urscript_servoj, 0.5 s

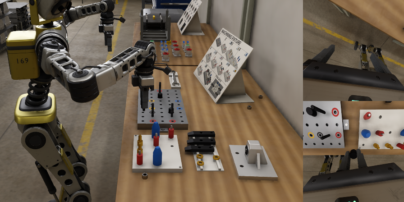R joints 78 75 -68 117 91 -100 41, 371 -335 136, 0 0 -100, 0 -100 0, 21. L joints 88 80 -69 126 101 -106 48, 322 321 182, 0 0 -100, 0 -100 0, 110. Torso joints 431. Base. Camera 100 -1516 690, 22 88 -41, 97 -24 2
servoj([1.3545, 1.3122, -1.1869, 2.0374, 1.5967, -1.7505, 0.7135]) # right
rq_move(207) # right
servoj([1.5351, 1.3922, -1.2025, 2.1987, 1.7652, -1.8434, 0.8322]) # left
rq_move(0) # left
set_torso([0.431])
set_base([0.000, 0.000, 0.0000])

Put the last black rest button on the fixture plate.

servoj([1.3726, 0.9047, -1.2200, 1.8898, 1.5124, -1.7925, 0.9532]) # right
rq_move(255) # right
